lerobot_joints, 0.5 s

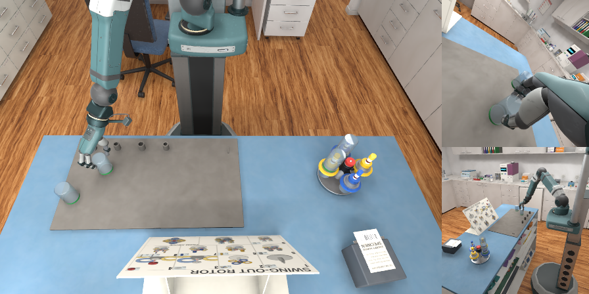R joints 34 48 105 -12 0, 558 -322 79, 3 -2 -100, 83 -56 4, 44, tips 15 17 125, 21 76 125, 4 77 125. Torso joints 748. Base. Camera 1039 51 862, -56 5 -83, 2 100 4
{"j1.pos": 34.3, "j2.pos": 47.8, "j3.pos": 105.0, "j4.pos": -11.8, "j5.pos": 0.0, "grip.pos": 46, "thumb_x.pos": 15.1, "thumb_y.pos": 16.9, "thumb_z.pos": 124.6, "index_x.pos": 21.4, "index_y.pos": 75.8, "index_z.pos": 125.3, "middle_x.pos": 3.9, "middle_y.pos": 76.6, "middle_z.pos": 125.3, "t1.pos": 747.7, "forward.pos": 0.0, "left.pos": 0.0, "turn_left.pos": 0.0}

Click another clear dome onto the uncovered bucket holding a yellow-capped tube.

{"j1.pos": 34.4, "j2.pos": 46.4, "j3.pos": 105.5, "j4.pos": -10.9, "j5.pos": 0.0, "grip.pos": 28, "thumb_x.pos": 16.5, "thumb_y.pos": 39.7, "thumb_z.pos": 119.4, "index_x.pos": 20.3, "index_y.pos": 61.3, "index_z.pos": 121.9, "middle_x.pos": 4.7, "middle_y.pos": 66.7, "middle_z.pos": 122.7, "t1.pos": 747.7, "forward.pos": 0.0, "left.pos": 0.0, "turn_left.pos": 0.0}
